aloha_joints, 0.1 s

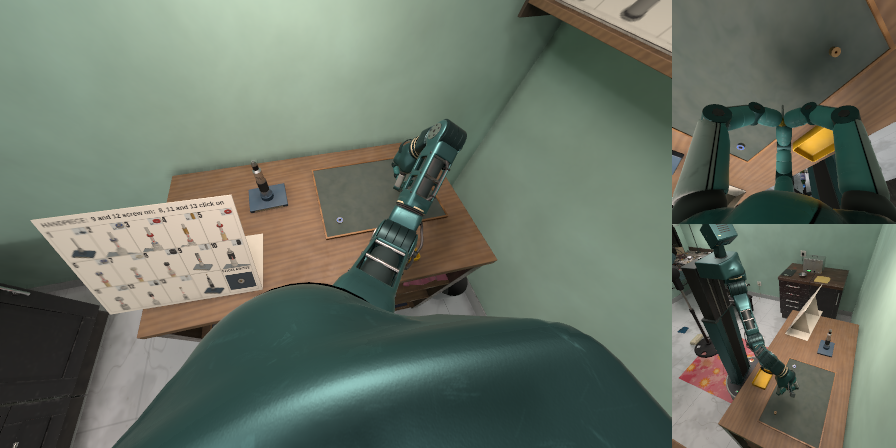R joints 52 49 74 32 -97 137, 473 -401 931, -1 1 -100, -100 -5 0, 4, tips 0 -12 136, 8 5 136, -8 5 136. Torso joints 614. Base. Camera 98 -25 1493, 48 -19 -86, -36 -93 0
[0.904, 0.849, 1.299, 0.563, -1.688, 2.389, 0.03, 0.000, -0.012, 0.136, 0.008, 0.005, 0.136, -0.008, 0.005, 0.136, 0.614, 0.000, 0.000, 0.000]

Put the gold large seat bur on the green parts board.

[0.990, 0.893, 1.137, 0.566, -1.588, 2.297, 0.00, 0.000, 0.000, 0.127, -0.007, -0.002, 0.124, 0.008, -0.001, 0.123, 0.614, 0.000, 0.000, 0.000]
